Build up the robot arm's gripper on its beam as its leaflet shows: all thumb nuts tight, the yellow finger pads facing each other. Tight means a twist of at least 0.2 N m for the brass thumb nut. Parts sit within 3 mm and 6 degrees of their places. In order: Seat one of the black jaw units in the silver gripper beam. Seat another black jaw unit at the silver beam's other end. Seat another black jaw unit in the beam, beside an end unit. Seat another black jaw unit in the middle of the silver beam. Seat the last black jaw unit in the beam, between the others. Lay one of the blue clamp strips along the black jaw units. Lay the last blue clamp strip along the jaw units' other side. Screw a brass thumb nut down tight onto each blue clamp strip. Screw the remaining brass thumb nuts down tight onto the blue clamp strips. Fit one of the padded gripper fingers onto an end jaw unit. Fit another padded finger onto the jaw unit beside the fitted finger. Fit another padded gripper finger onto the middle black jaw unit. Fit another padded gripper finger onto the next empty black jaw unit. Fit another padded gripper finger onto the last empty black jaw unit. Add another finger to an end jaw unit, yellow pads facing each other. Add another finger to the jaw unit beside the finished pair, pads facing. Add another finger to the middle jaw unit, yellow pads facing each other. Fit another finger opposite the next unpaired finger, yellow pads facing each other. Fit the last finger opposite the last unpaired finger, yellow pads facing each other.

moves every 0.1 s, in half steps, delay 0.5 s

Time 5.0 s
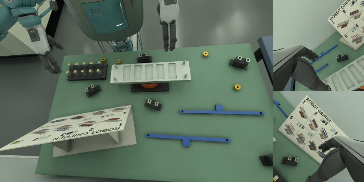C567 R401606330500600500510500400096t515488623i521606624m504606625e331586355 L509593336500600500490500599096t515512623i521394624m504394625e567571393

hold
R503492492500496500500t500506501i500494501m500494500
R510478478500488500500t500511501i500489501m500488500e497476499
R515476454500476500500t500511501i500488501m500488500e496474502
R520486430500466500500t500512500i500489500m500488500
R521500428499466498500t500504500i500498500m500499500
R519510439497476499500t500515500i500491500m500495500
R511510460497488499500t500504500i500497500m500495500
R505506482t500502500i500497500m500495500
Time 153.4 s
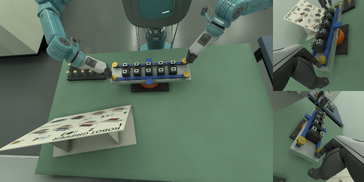C567 R439640327500600500596500471022t515520625i515569625m506543574e387590396 L544641340500600500572500569021t515480625i515431624m506456574e624604391

R524500455504500498500i499502500 L505500502509402526500
R512502458521504493500i499500500 L503500503503402527500
R500502476541506489500t500505500i500496500 L503502503499402527500
R497502488550506485500t500507500i500494500 L502502505494402527500e450542487
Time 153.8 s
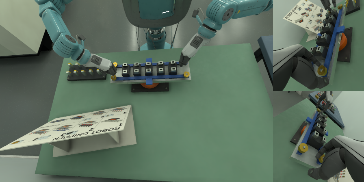C567 R445641329500600500596500472022t515520625i516570625m506543574e387590395 L535641339498600502564500577024t515480625i515425626m506456574e618607386

R498502490547506484500i500494500 L501502508492406526500t500497500i500502500
R498504495530504489500t500506500i500493500 L501502506490424517500t500494500i500505500
Rt499505500i500493500 L496502506490442513500e460494469
Rt499500500i500493500 L494502507491452508500t500495500i500505500e482418440
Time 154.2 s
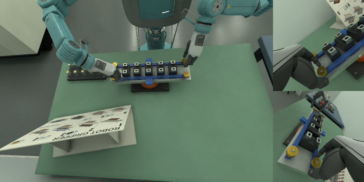C567 R450641323502600506596500471024t515520625i515574626m506543574e394591388 L536641339478598500501500600023t515480625i516427625m506456574e614613386

R500500500t500505498i501494498m500500499 L498502505492456508500t500495500i500505500e486372428
Rt501512496i502488496m500500497 L503500501495466504500t500495500i499500500e485398450
Rt502519494i503482494 L503500501t499495500
Rt502519494i503482494m500500497 Lt500496499i500506499
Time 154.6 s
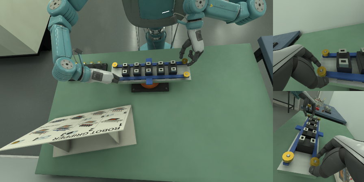C567 R450641322513592536595500467014t516527625i515568626m506543574e406593379 L536640339468592477441500581019t515477625i516429625m506456574e603622384

R500500500500502500500i503481494m500500497 Lt501489497i502513497m500500497
R498500501507524497500m500500497 Lt502482494i503519495
R494500501516558491500m500500497e445504539 Lt501485495i502514496m500500497
R492500501517578488500m500500497 L502500499497524503500t500491497i501508498m500500497e537486514
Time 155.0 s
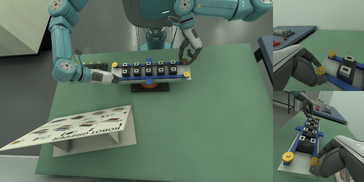C567 R449641322513592537595500467011t515528624i515565626m506544573e406593378 L535641339472588462419500559012t515472625i515432626m506456574e599604372

R491500504511584491500 L505500496495558504500t500492498i501507498m500500497
R495498504504562494500m500500497 L507500495495578504500m500500497
L507500495499584503500t500490498i501509498m500500497
Rt504517495m500500497 L505498496499562503500t500488496i501510497m500500497e573470555
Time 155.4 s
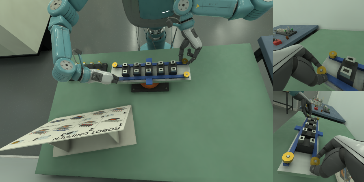C567 R449641322516591537592500461010t515529624i515565625m506544569e404593380 L536641339473588462418500558010t516471625i516435625m506456572e599603372

R500498500500500500500t504514496i502485495m500501498 L504498498499530503500t499487496i501512497m500500497
Rt504508498i502490497m500501498 Lt499485495i502513496m500500497
Rt504507499i502491498m500501499 Li502514496m500499498
Ri501491498 Lt498491498i501508498m500499498
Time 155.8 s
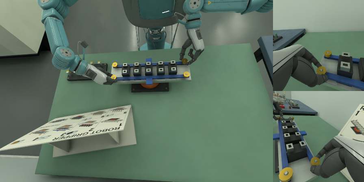C567 R449641322540587530561500421009t514530624i515565626m507544566e390593393 L536641339460587471441500581011t516472625i516434625m506456568e612599379

R500500500500508500500 L501498497500508500500i501509498
R498500501500532500500 L501500497500530500500t498493498i501507498
R495500504501552502500 L502500495500552500500t499491497i502508498
R497500508500562500500e467470545 L502500495500562500500t499489497i502509498
